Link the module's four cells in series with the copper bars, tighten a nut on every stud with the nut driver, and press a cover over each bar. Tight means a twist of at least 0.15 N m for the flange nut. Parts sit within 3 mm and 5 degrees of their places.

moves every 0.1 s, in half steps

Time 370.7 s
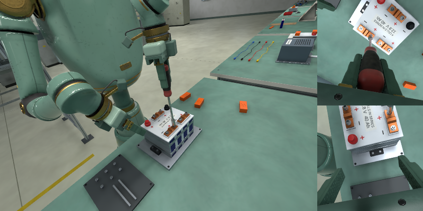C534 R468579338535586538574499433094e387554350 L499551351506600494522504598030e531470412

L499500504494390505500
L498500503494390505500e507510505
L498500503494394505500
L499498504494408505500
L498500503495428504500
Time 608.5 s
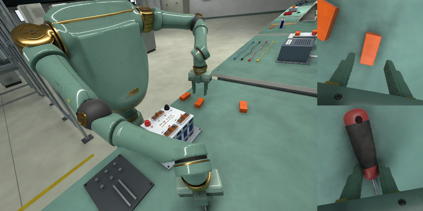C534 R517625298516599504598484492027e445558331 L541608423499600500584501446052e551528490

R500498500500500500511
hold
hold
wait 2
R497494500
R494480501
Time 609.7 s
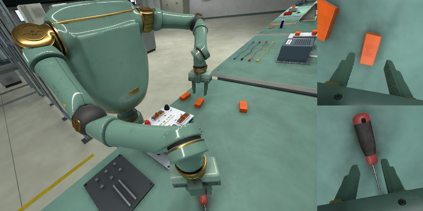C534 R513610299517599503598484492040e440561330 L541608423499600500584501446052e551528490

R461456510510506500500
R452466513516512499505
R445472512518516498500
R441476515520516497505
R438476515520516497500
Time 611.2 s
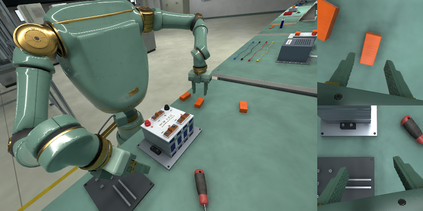C534 R471589309531588535586490450078e394568320 L541608423499600500584501446052e551528490

R444474514520514497505e436490501
R441474515518514498500
R441474515518516498505
R441472515520516497500
R449474513518512498500e443488511
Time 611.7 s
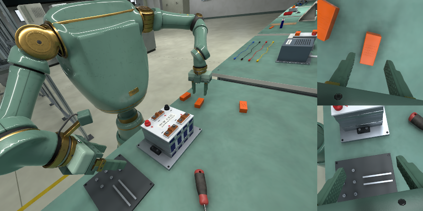C534 R455581312540580544577497437088e376565321 L541608423499600500584501446052e551528490

R464482509514508498500
R479490505508506499500
R490496503 L500500500
R496498502502500501505
hold
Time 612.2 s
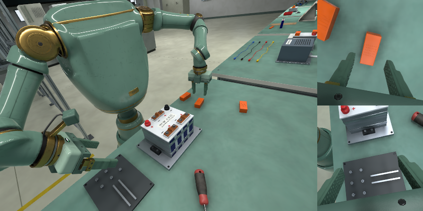C534 R451580313542578547575500434093e370564323 L541608423499600500584501446052e551528490

R500498500500500500497
hold
hold
hold
R500500500 L500506500
L501512498498500499503
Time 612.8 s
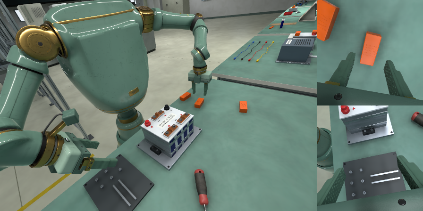C534 R451580313542578547575499434090e370564323 L541608423499600500584501446052e551528489

L500520500
L500526500500500500496
L500530500
L500530500
L499528502
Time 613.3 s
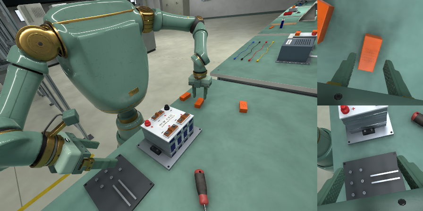C534 R451580313542578547575499434090e370564323 L541615422499600500584501446049e551531488

L499528502
L500530500498502499500
L500528500498502499503
L500520500
L499514502500500500495
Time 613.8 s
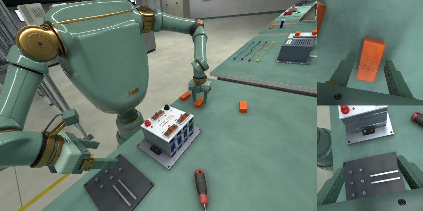C534 R451580313542578547575499434090e370564323 L541622422500600500584500446052e550534486

hold
hold
hold
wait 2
L500500500500500500497
hold
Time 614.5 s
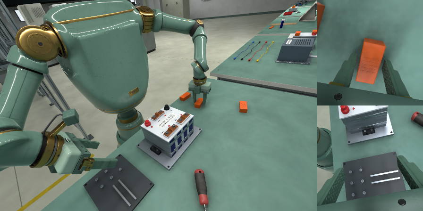C534 R451580313542578547575499434090e370564323 L541623423500600500584500446044e550535486

L500500500500500500497
hold
L500498500500500500497
hold
L500500500500500500497
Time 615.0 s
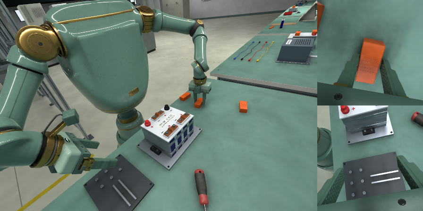C534 R451580313542578547575499434090e370564323 L541623422500600500584500446038e550535486

L499500502
L499500502500500500497
hold
L500498500500500500497
hold
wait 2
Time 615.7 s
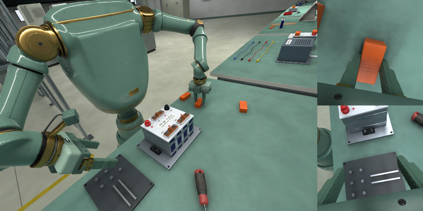C534 R451580313542578547575499434090e370564323 L541623423500600500584500446033e550535486

L500500500500500500490
L500500500500500500490
L498500499500500500490
hold
hold
hold
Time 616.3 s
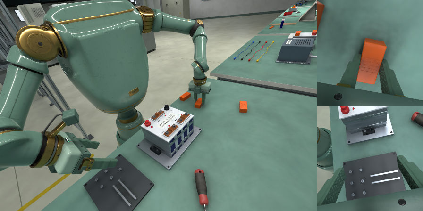C534 R451580313542578547575499434090e370564323 L541623422500600500584500446032e550535486

L500482503
L502464501
L498446496
L491438491
L485436477500504500500
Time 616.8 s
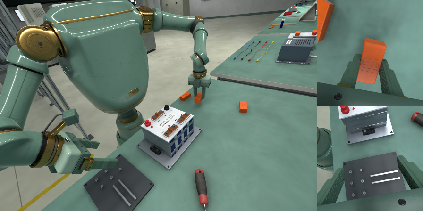C534 R451580313542578547575499434090e370564323 L541612421500600500584500446032e551531488

L478442462500508500500
L473446452502510501500
L471448450502508501500
L470448449500508500500
L470448449500510500500
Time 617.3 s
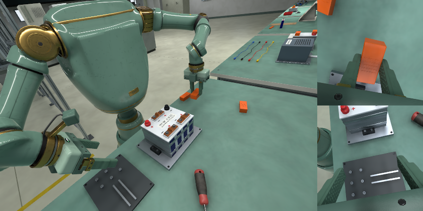C534 R451580313542578547575499434090e370564323 L534598409500600500579500439032e554528478

L470446449500510500500
L470446449500508500500
L468452448500508500500
L466460444502508501500
L464470443502506501500
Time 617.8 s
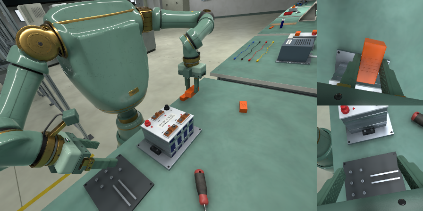C534 R451580313542578547575499434090e370564323 L525586395500600501574501433032e556524461

L465480441499504502500
L462490439
L458496434
L458498431
L458498431
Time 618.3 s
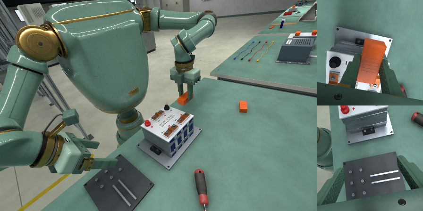C534 R451580313542578547575499434090e370564323 L515584378499600501573501432032e553524442

L461496431
L462496429
L464496430
L464498433
L463502435
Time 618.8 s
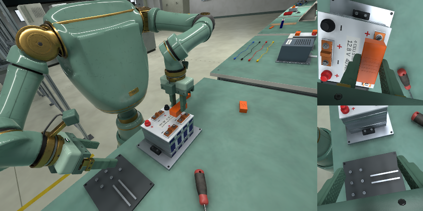C534 R451580313542578547575499434090e370564323 L506583360499600501574501432032e544524423

L460506435
L459514440
L462522449
L471526465
L482522480
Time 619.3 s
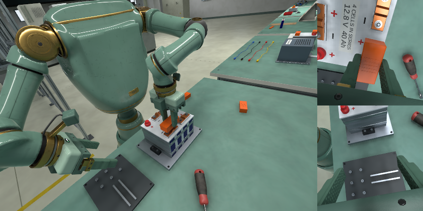C534 R451580313542578547575499434090e370564323 L497588346499600501574501432032e533526409

L493514493
hold
hold
hold
L502500501
L503504502501500498500
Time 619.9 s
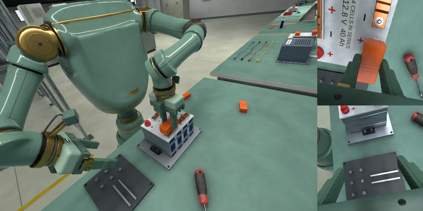C534 R451580313542578547575499434090e370564323 L497589346499600500573501432032e532527409

L503506502
L503508502
L503510502
L503512502
L502508501498500499500
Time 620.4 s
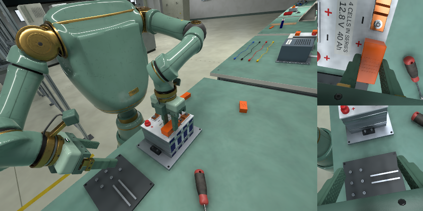C534 R451580313542578547575499434090e370564323 L497592346500600501574501432032e532528409

L500504500
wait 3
L499500502
hold
L498502499
hold
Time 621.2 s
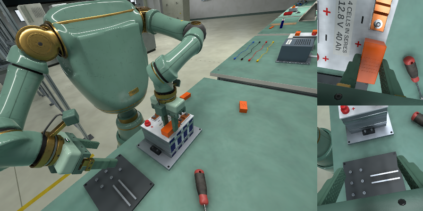C534 R451580313542578547575499434090e370564323 L497593346500600500574500432032e532529409

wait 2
L499498502
L497500500
L497502500
L499504502
L499504502
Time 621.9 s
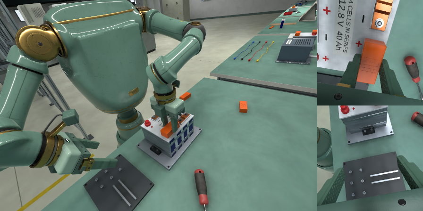C534 R451580313542578547575499434090e370564323 L497594346500600500573500432032e532529409

L500504500
L500504500
hold
L499502502
L499504502
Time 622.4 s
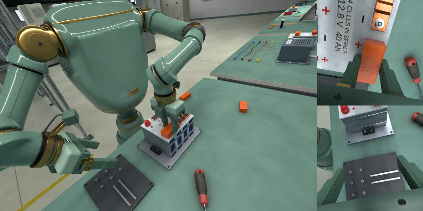C534 R451580313542578547575499434090e370564323 L497595346500600500574500432032e531530409

L500504500
L500504500
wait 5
L500508500
hold
L500510500
hold
L500512500
hold
hold
hold
hold
L500502500
L500502500500500500514
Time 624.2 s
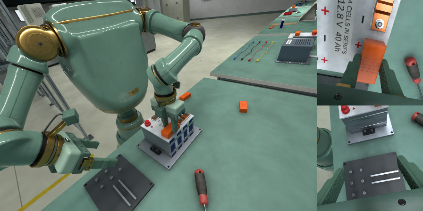C534 R451580313542578547575499434090e370564323 L497595346500600500574500432032e532530409

hold
hold
hold
hold
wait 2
L500494500
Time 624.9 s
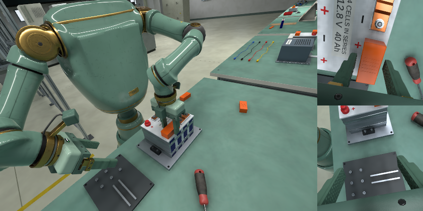C534 R451580313542578547575499434090e370564323 L497595346500600500574500432046e532530409

L498486499
L499478502
L499474502
L500472503
L499472502
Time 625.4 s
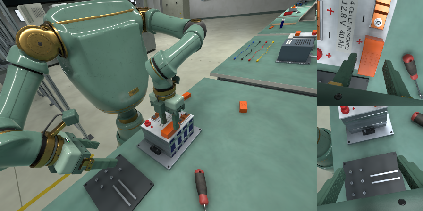C534 R451580313542578547575499434090e370564323 L497589346500600500574500432046e532527409

L499478502
L500486500
L500492500
hold
hold
hold
